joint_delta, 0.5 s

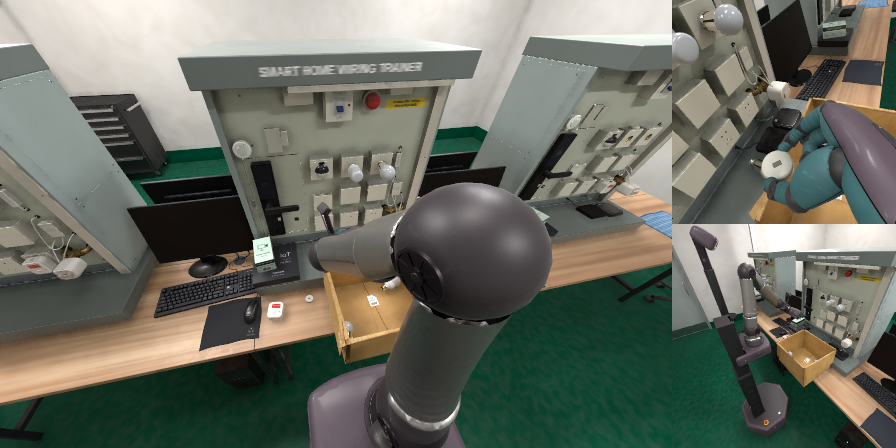R joints -21 9 -2 128 93 -44 7, 513 8 432, 73 11 -68, 14 -99 -1, 18, tips 15 23 124, 15 67 125, 6 45 64, -10 43 57, -22 41 52. Torso joints 810. Base. Head -12 43. Camera 22 137 951, 72 -15 -68, -20 -98 0

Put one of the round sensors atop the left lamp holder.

R610510447305647601189485t501510498i501491498m500500499r500500500l500500500
